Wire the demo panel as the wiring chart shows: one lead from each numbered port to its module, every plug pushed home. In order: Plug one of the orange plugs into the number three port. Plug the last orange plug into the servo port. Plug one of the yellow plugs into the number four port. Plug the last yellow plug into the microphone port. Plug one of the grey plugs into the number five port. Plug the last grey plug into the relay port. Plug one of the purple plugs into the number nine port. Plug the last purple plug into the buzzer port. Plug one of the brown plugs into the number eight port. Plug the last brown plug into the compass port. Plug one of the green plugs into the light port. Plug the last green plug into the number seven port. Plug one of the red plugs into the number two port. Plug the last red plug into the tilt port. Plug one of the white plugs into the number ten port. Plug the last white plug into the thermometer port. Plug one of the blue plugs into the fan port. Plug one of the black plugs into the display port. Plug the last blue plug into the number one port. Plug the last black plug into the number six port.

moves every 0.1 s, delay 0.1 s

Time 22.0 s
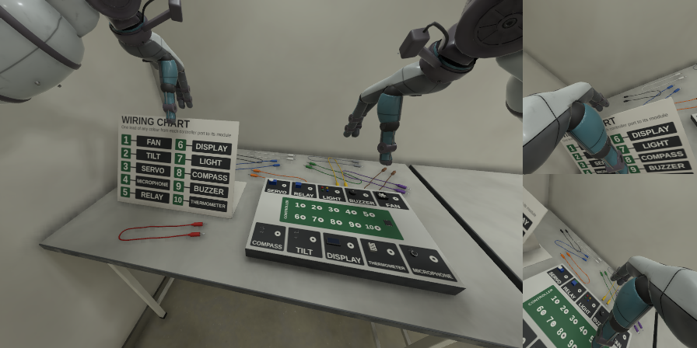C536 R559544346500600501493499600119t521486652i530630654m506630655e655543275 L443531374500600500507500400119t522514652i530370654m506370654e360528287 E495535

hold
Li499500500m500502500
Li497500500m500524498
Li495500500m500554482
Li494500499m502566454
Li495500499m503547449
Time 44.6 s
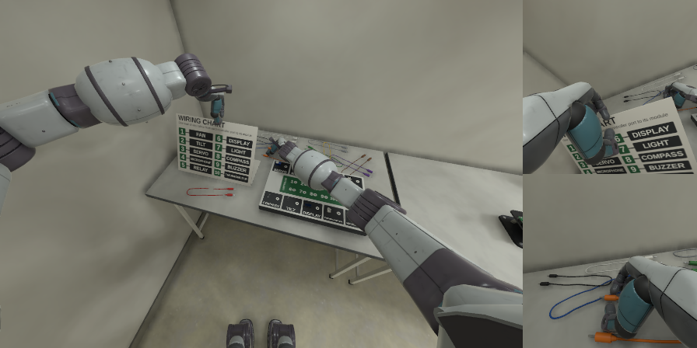C551 R509683450443574534552500586010t524536634i526580635m509554593e581618309 L456607413500600500499500400009t524463633i526420635m508446593e365553313 E500551

R500502500
R500505503500499500500
R501507506500498500500
R502509507i500501501
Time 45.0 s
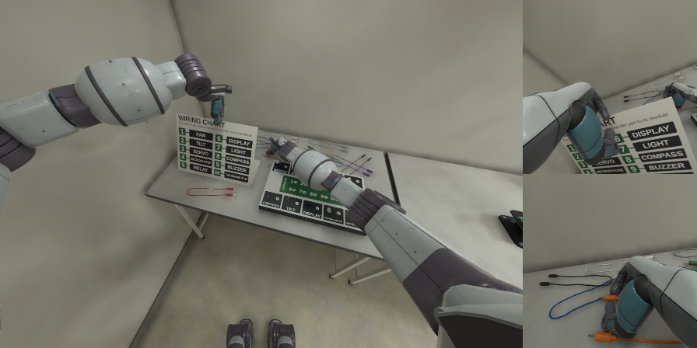C551 R509683451443574534551500586009t524537633i526578635m509554593e581617310 L456607413500600500499500400009t524463633i526420635m508446593e365553313 E500551

R502510507m499500500
R502510505i499503502
Rt498501501i499504503
Ri499506503
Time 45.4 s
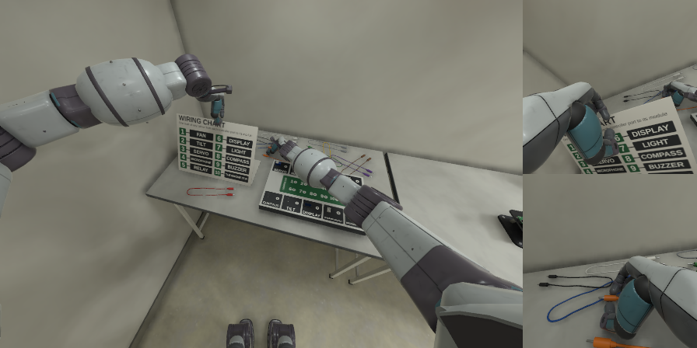C551 R509683454442574534550500587008t526536632i527576633m508554593e579616313 L456607414500600500499500400009t524463633i526420635m508446593e365553314 E500551

Rt497501501m500501500
Ri498507504
Rt496501501i498507504
Ri498508504
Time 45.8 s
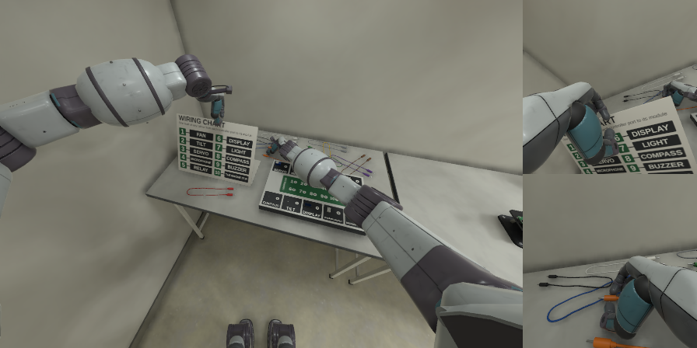C551 R509683454442574534550500587008t526537633i527576634m508555592e579616313 L456607414500600500499500400009t524463633i526420635m508446593e365553314 E500551

Ri498508504m501500501
Rt496501501i498508504
Ri498508504
R502510503500497500500t496501501i498508504
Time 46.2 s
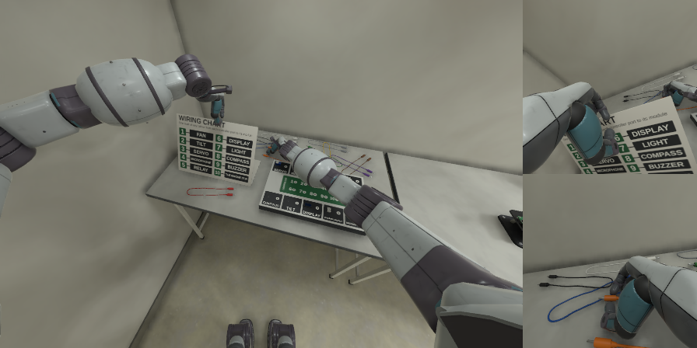C551 R509683454442574534550500587009t525537633i526578635m509555593e579616313 L456607414500600500499500400009t524463633i526420635m508446593e365553314 E500551

R503507505500493500500i498508504
R504503507499491500500
R505500508499492500500m499500500
R504499505500495500500
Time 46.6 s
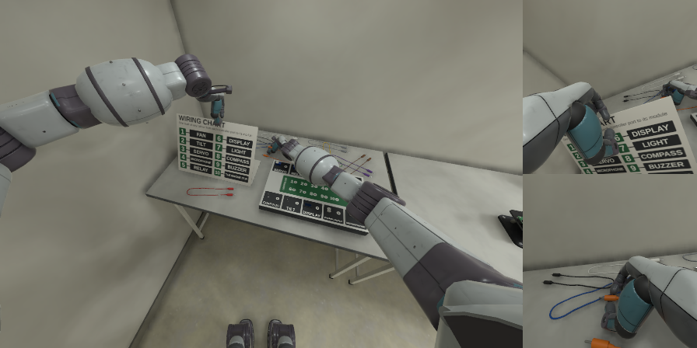C551 R509683454440574529544500590009t523538634i526580636m509555593e581613315 L456607414500600500499500400009t524463633i526420635m508446593e365553313 E500551

R500500497
R497502491t501499500i499503501
R496503488t503499499i499500500e508503495
R497503490i500497499e507502496
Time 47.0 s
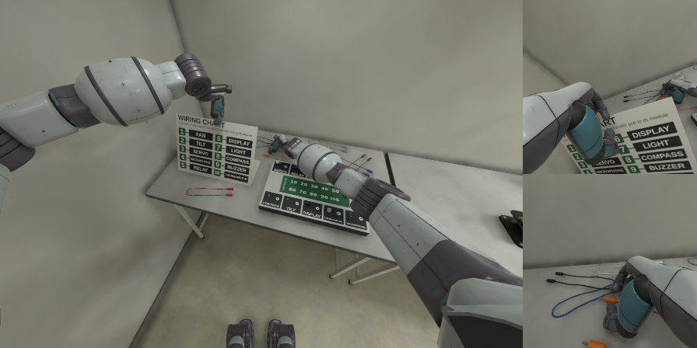C551 R509682453439574527540499592012t521538634i525586638m508555593e583611314 L456607413500600500499500400009t524463633i526420635m508446593e365553313 E500551

R498503494i501496498e503502497
Ri501495498e500501499
Ri500495498
Ri500496499
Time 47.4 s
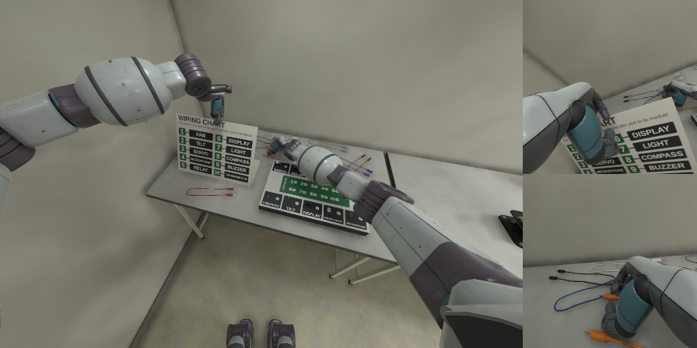C551 R509682450439574527540499592011t524537633i526583636m508555593e585612313 L456607413500600500499500400009t524463633i526420635m508446593e365553313 E500551

Ri500497499
hold
hold
Ri500501500
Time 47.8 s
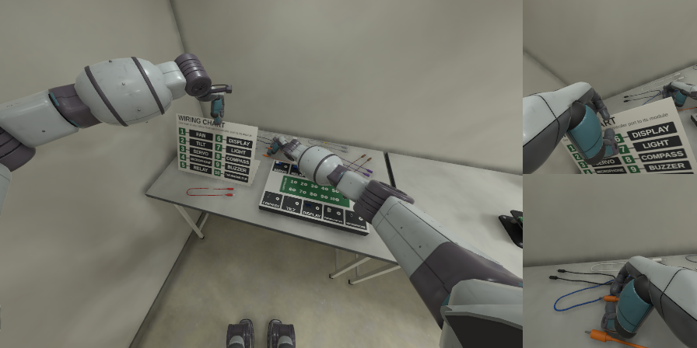C551 R509683450439574527540500592009t524537633i526579635m508555593e585612313 L456607413500600500499500400009t524463633i526420635m508446593e365553313 E500551

hold
R500502499
R500503499
hold
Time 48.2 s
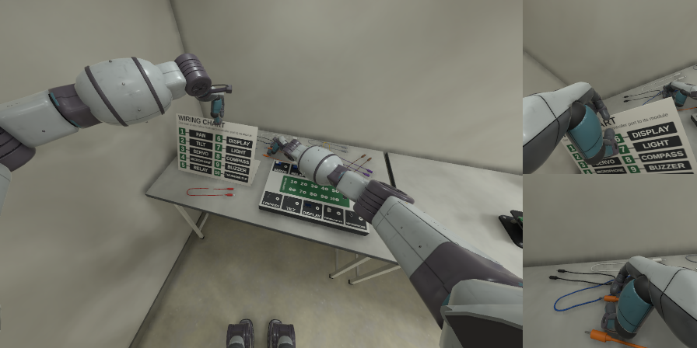C551 R509683450439574527540500592009t524537633i526580635m508555593e585612313 L456607413500600500499500400009t524463633i526420635m508446593e365553313 E500551

Ri500499500
hold
hold
hold
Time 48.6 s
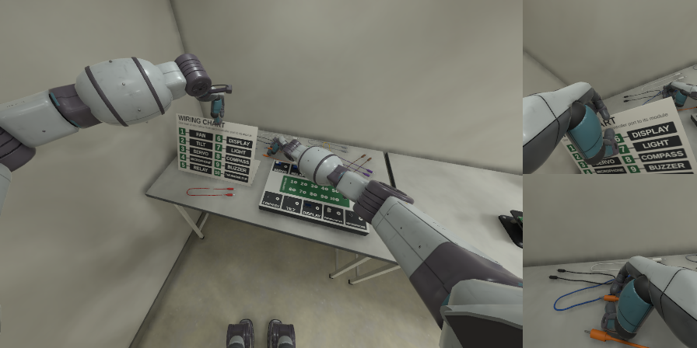C551 R509683450439574527540500592009t524537633i526579635m508555593e585612313 L456607413500600500499500400009t524463633i526420635m508446593e365553313 E500551

R500504502499502500500m501500500
R500507504499504500500
R500509504500504500500i499500501
R500511504500503500500i499502502
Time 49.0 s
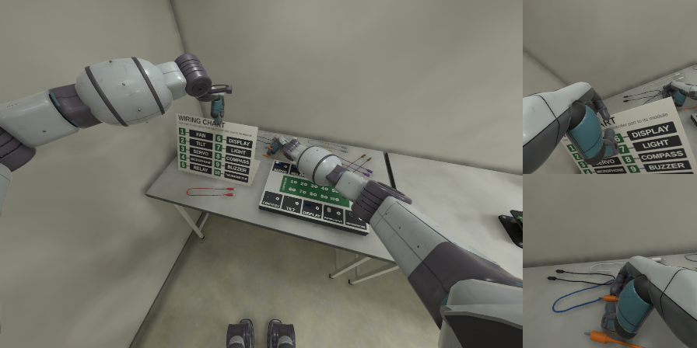C551 R509683451439574528542500591008t524537633i527578634m509554593e583612314 L456607414500600500499500400009t524463633i526420635m508446593e365553313 E500551

R500511504
R500511504t499500501
R500511503i498505503m499501501
Rt498500501
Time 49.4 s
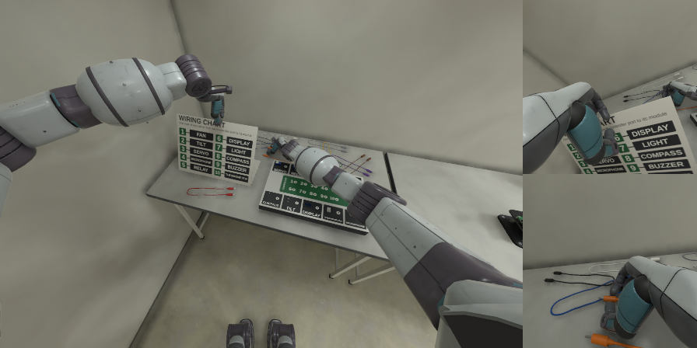C551 R509684453440574530544499590007t526537632i527576634m509554592e581613314 L456607414500600500499500400009t524463633i526420635m508446593e365553314 E500551

Rt497500502i498506504
Ri498507504
hold
Rt496499502i498508504
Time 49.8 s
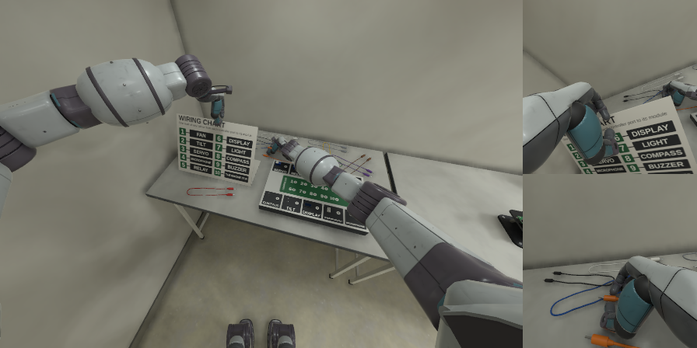C551 R509683453440574530544499590007t526538633i527576634m508554593e581613314 L456607414500600500499500400009t524463633i526420635m508446593e365553314 E500551

Ri498508504
Ri498509504
Rt498502501i500501502
Rt499505500i500497501
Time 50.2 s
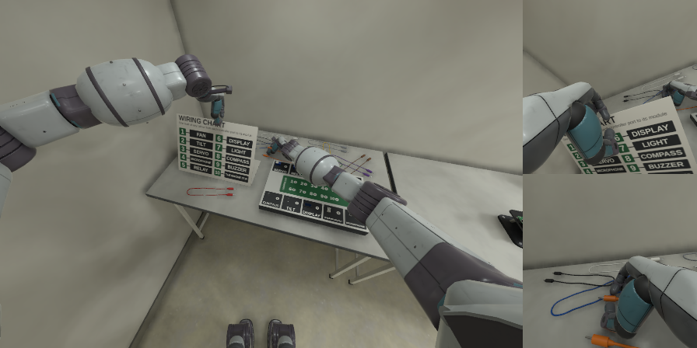C551 R509683453440574530544500590008t525538633i526578635m508555593e581613314 L456607414500600500499500400009t524463633i526420635m508446593e365553314 E500551

Ri500496501
Ri500499501
Rt498502500i499502501
Rt498502500
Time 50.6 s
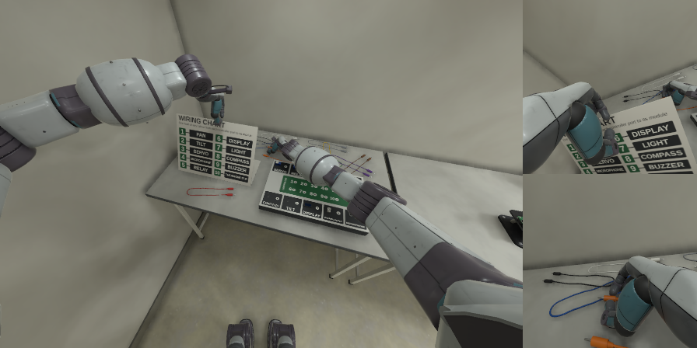C551 R509683453440574530544499590002t526542633i527575634m508554593e581613314 L456607414500600500499500400009t524463633i526420635m508446593e365553313 E500551

Rt498502501
Rt498503501
Rt498503501
Rt498503501
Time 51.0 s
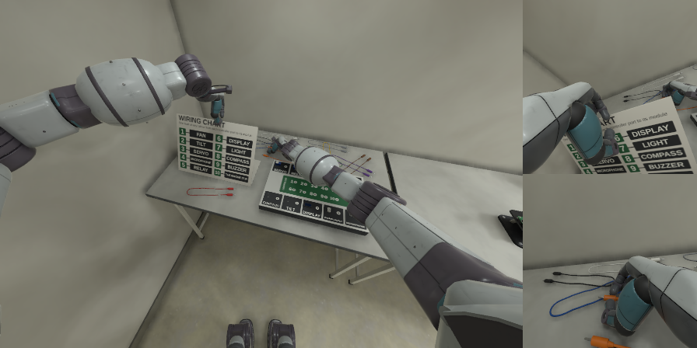C551 R509683453440574530544499590001t526544633i527576634m508555593e581613314 L456607414500600500499500400009t524463633i526420635m508446593e365553313 E500551

Rt498503500
Rt498500499i500499501m500500499
Rt498504497i500495499m500500496
Rt499508496i502492498
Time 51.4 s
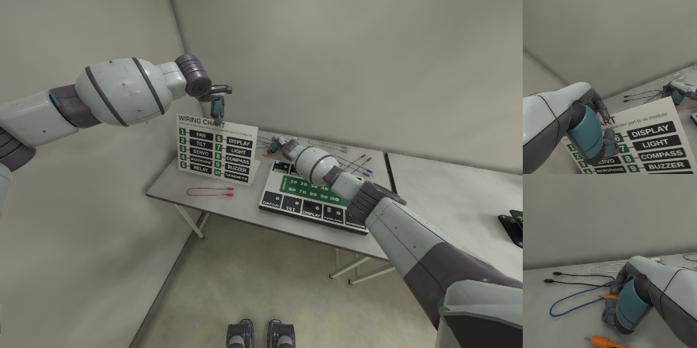C551 R509683453440574530544499590000t527546633i527575634m508555593e581613314 L456607414500600500499500400009t524463633i526420635m508446593e365553313 E500551

R499509499i501493497m501500496
R499505499i501493498m501500496
R499499499m500500496
R499492499t499508497m500500496
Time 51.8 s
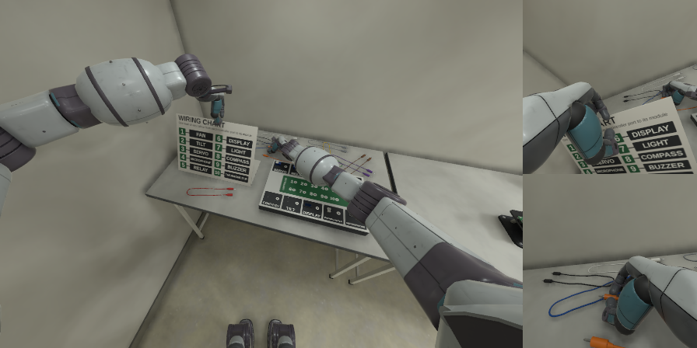C551 R509684453440574530544499590000t526547632i527574633m509555588e581613314 L456607413500600500499500400009t524463633i526420635m508446593e365553313 E500551

R499484500t500508496i501492497m500500496
R500477501t500507497i501494498m500500496
R500478499t500504498i501497499m500500496
R499487498t499503498m500500496
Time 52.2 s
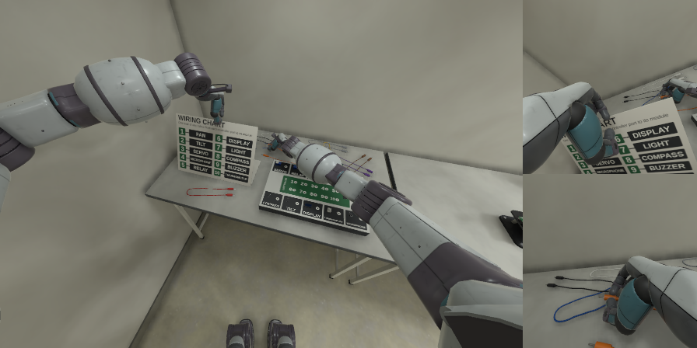C551 R509677453440574530544500590000t525547633i527573634m509555583e584612313 L456607413500600501499501400009t524463633i526420635m508446593e365552312 E500551

R500495500i500497499m500501497
hold
hold
R500502499
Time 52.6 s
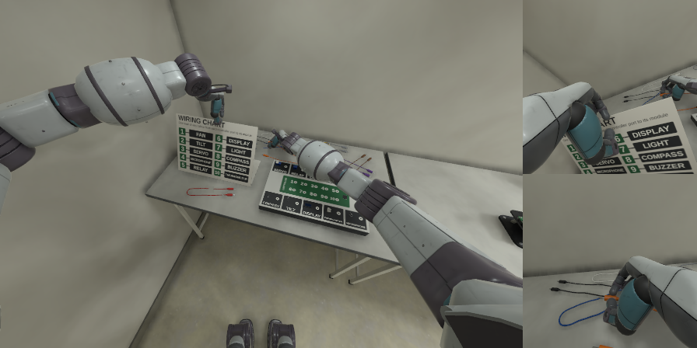C551 R509673453440574530544500590000t524547632i527574634m509556579e586611313 L456607413500600500499500400009t524463633i526420635m508446593e365553313 E500551

hold
R500505499
R500515499
R500525499e491505500
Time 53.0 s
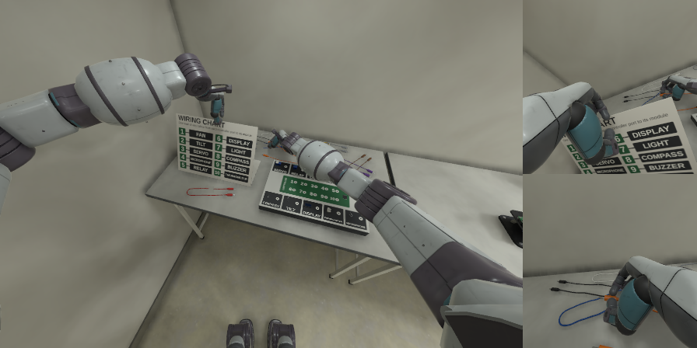C551 R509673453440574530544500590000t524547632i527574635m509556578e586611313 L456607413500600500499500400009t524463633i526420635m508446593e365553313 E500551

R500530498e488506500
R499525499e488506499
R499515499e492505499
Rt501504499i501496499e497503499
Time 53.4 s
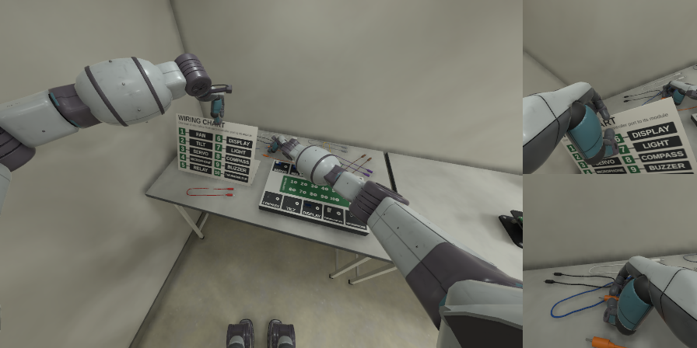C551 R508683452440574529544500590000t524547632i527573634m509556578e581613313 L456607413500600500499500400009t524463633i526420635m508446593e365553312 E500551

Rt501505498i501495498
Rt501506498i501494498
Rt501508497i501493497
Rt501506498i501494498m500499501
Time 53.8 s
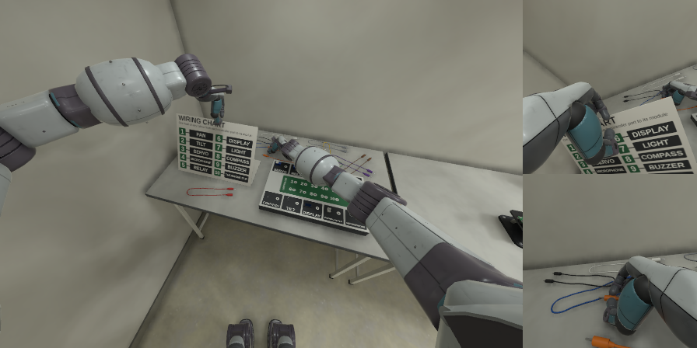C551 R509683453440574530544500590000t525547632i527573634m509556578e581613314 L456607413500600500499500400009t524463633i526420635m508446593e365553313 E500551

Rt500500499i500499499m500499506
Rt500492501i499504500m500498512
Rt499490502i498506501m500501510
R501506499t499489502i499506502m500501510
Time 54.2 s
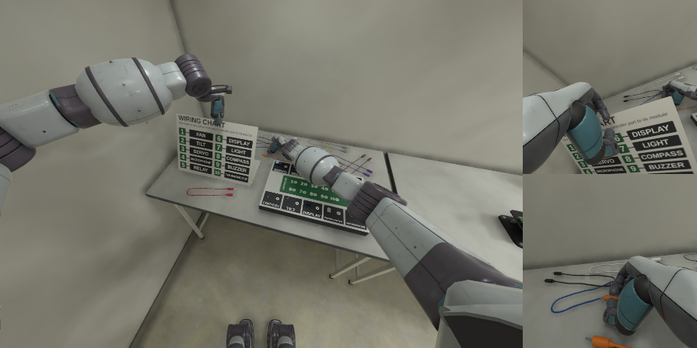C551 R509683453440574530544499590000t525546632i527574633m509554584e581613314 L456607413500600500499500400009t524463633i526420635m508446593e365553313 E500551

Rt499491502i499505503m500501506
Rt498493502i499505503m500501506
Rm500501505
Rm500502504
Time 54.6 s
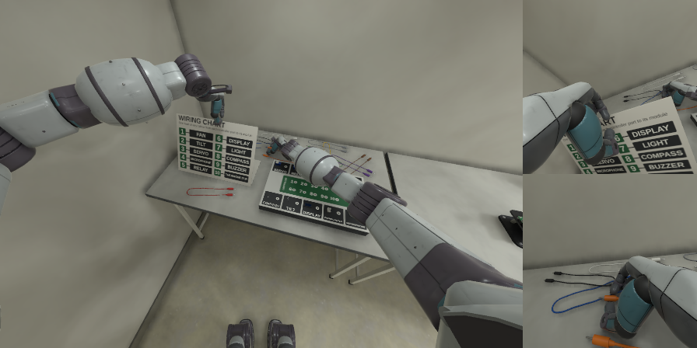C551 R508683453440574530544499590009t525536633i526578634m509554593e581614314 L456607413500600500499500400009t524463633i526420635m508446593e365553313 E500551

hold
R503503499i499504503m500501501
R508497498t497498501
R512491497m500500499
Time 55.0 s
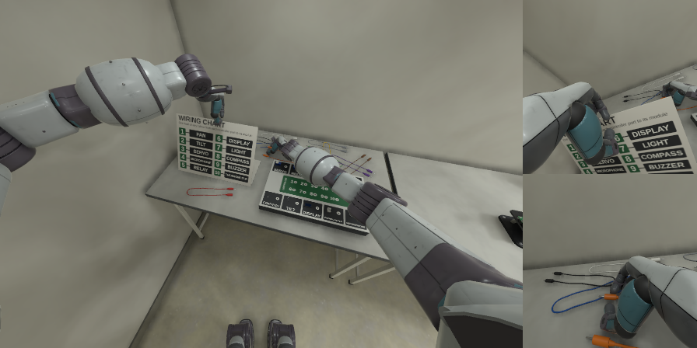C551 R509683452440574530544499590012t525535634i526580635m508555596e582614313 L456607413500600500499500400009t524463633i526420635m508446593e365553313 E500551

R514486497t500502499i499502501
R511483497t501503499i500499499m500500497
R511484496i500497498m500499498
R508488496t501502500m500499498
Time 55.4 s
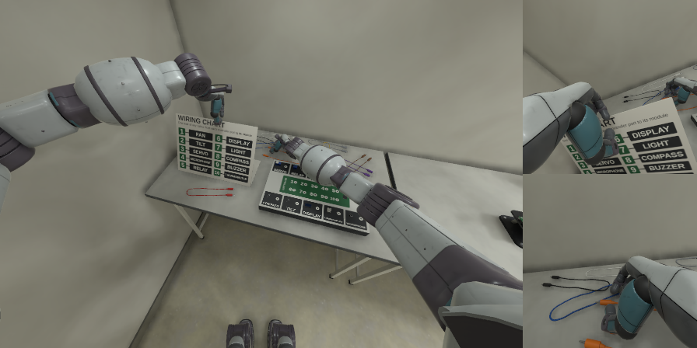C551 R513678451440574530544500590013t523535634i525582637m509555595e588613311 L456607413500600500499500400009t524463633i526420635m508446593e365552312 E500551

R505494498
Ri500499500e503496501
R500501500
hold
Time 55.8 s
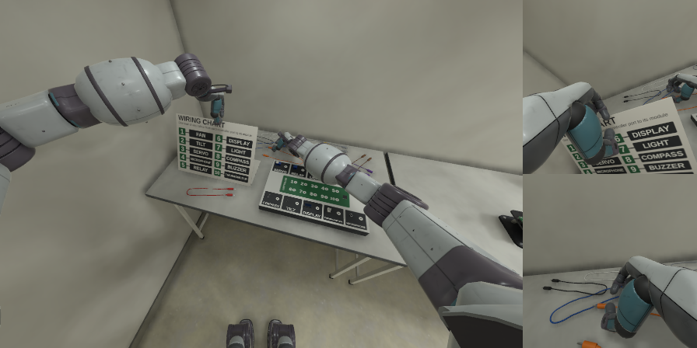C551 R516675450440574530544500590009t524537634i526580635m509554593e592611310 L456607413500600500499500400009t524463633i526420635m508446593e365553313 E500551

hold
hold
hold
R501485499498500496500
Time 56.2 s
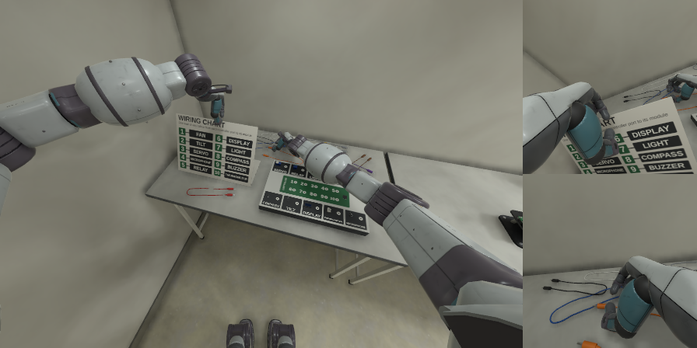C551 R516675450440574530544500590009t524537634i526579636m509554593e592611311 L456607413500600500499500400009t524463633i526420635m508446593e365553313 E500551

R502473498496500492500
R505478497494500488500
R507501494492500486500e500484512
R507518493493500488500e496492509
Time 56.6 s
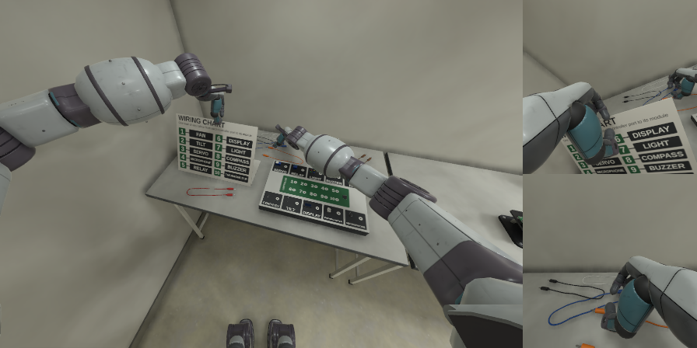C551 R518668449450583525545500589009t524537634i526579636m509554593e595607313 L456607414500600500499500400009t524463633i526420635m508446593e365553313 E500551

R507522495495500491500
R505519496
R503509498499500498500
hold
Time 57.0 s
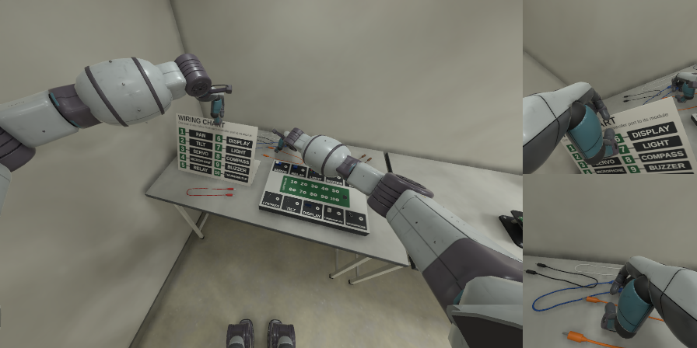C551 R521676446459589521545500589009t524537634i526579636m509554593e593605314 L456607413500600500499500400009t524463633i526420635m508446593e365553312 E500551

hold
hold
R500502500
hold
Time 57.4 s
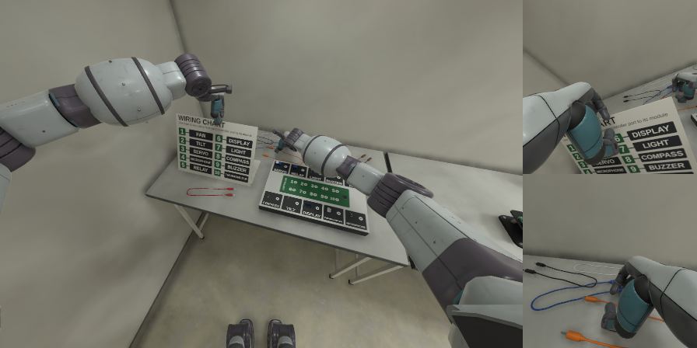C551 R521676446459589521545500589009t524537634i526579636m509554593e593605315 L456607413500600500499500400009t524463633i526420635m508446593e365553313 E500551

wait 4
R500500500
hold
hold
R499485502500495500500
R498472504500490500500
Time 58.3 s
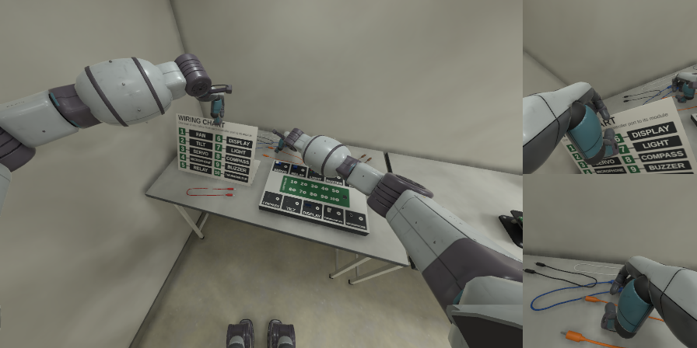C551 R521676446459589521545500589009t524537634i526579636m509554593e593605315 L456607413500600500499500400009t524463633i526420635m508446593e365553313 E500551

R498468507500486500500
R496480508499483501500e505477512
R493497512499485501500e492483514
R492508517500489501500
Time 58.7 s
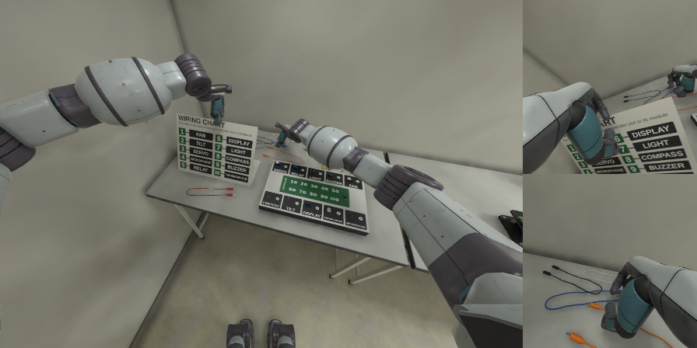C551 R519666448457589513528500596009t524537634i526579636m509554593e596598318 L456607413500600500499500400009t524463633i526420635m508446593e365553313 E500551

R492511512
R497505507500498500500
R499500502
hold
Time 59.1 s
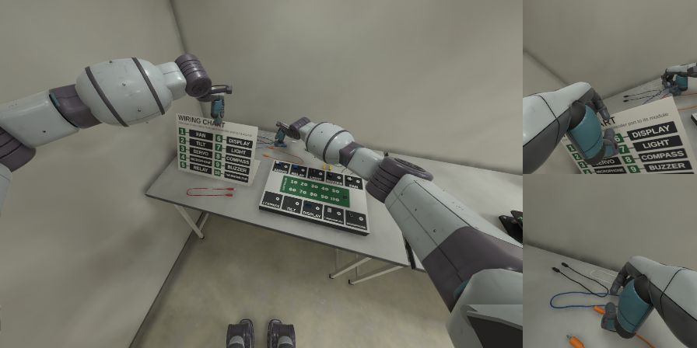C551 R517669452455589508518501598009t524537634i526579636m509554593e590596321 L456608413500600500499500400009t524463633i526420635m508446593e365553312 E500551

hold
hold
hold
hold
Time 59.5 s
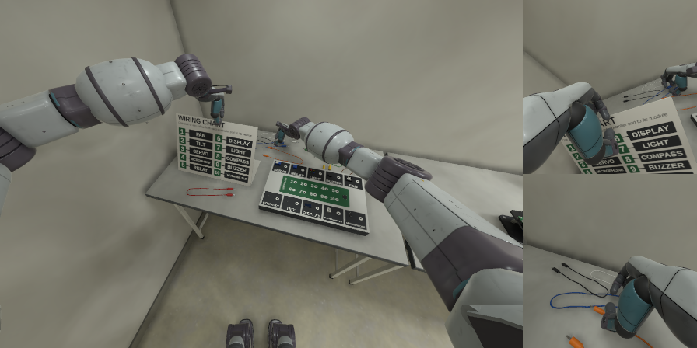C551 R517669453455589508518501598009t524537634i526579636m509554593e589596322 L456607413500600500499500400009t524463633i526420635m508446593e365553313 E500551

hold
hold
hold
R495517500t500498500i500502500
R490533501t500496500i500504500
